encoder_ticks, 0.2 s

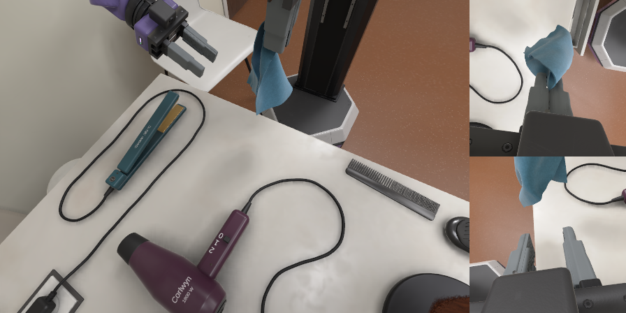R joints 71 47 105 83 -26 -71 -53, 573 -91 937, 0 88 -47, 100 0 0, 35. L joints 134 8 41 71 -3 -86 -31, 575 62 1032, 0 -13 -99, -100 0 0, 5. Torso joints 691. Camera 830 180 1241, -32 -32 -89, -52 84 -12
2859,2582,3245,2989,1752,1244,1446,35,3570,2141,2515,2851,2016,1068,1694,5,691

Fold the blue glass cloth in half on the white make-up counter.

2857,2582,3246,2989,1754,1245,1444,35,3569,2141,2515,2851,2016,1068,1694,0,691
